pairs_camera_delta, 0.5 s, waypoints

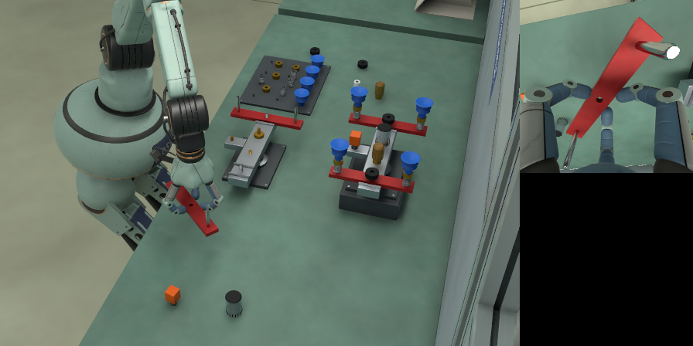R -142 74 1618, 1 75 66, 83 -37 42, 33, tips 0 -31 133, 20 12 131, -17 11 132. Base. Camera 1230, -1 -75 -66

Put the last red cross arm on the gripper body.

position x=+62 y=-75 z=+67 rotation rx=-0.1 ry=-18.2 rz=-16.1 grip=-15 thumb thumb_x=+0 thumb_y=+4 thumb_z=-2 index index_x=+1 index_y=-3 index_z=-1 middle middle_x=+1 middle_y=-5 middle_z=-1 | base forward=+0 left=+0 turn_left=+0.0
